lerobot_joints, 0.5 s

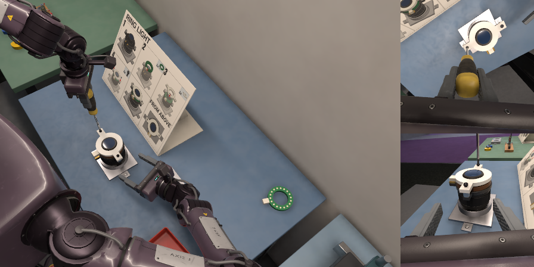R joints 75 64 -124 116 3 36 -134, 328 -36 974, -8 97 -22, 100 8 0, 80. L joints 143 38 -115 131 -71 36 129, 348 130 1153, 0 1 -100, -77 -64 0, 28. Torso joints 794. Base. Camera 73 -474 1937, 43 32 -85, 64 -77 4
{"right_j1.pos": 74.9, "right_j2.pos": 63.6, "right_j3.pos": -124.0, "right_j4.pos": 115.9, "right_j5.pos": 2.9, "right_j6.pos": 35.8, "right_j7.pos": -134.3, "right_grip.pos": 73, "left_j1.pos": 142.7, "left_j2.pos": 38.3, "left_j3.pos": -115.2, "left_j4.pos": 130.6, "left_j5.pos": -71.2, "left_j6.pos": 36.5, "left_j7.pos": 128.7, "left_grip.pos": 26, "t1.pos": 794.0, "forward.pos": 0.0, "left.pos": 0.0, "turn_left.pos": 0.0}

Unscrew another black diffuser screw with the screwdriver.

{"right_j1.pos": 75.0, "right_j2.pos": 63.7, "right_j3.pos": -124.0, "right_j4.pos": 116.0, "right_j5.pos": 2.9, "right_j6.pos": 35.8, "right_j7.pos": -134.2, "right_grip.pos": 73, "left_j1.pos": 140.1, "left_j2.pos": 39.4, "left_j3.pos": -112.9, "left_j4.pos": 130.4, "left_j5.pos": -73.4, "left_j6.pos": 35.4, "left_j7.pos": 164.8, "left_grip.pos": 0, "t1.pos": 793.5, "forward.pos": 0.0, "left.pos": -0.1, "turn_left.pos": 0.0}
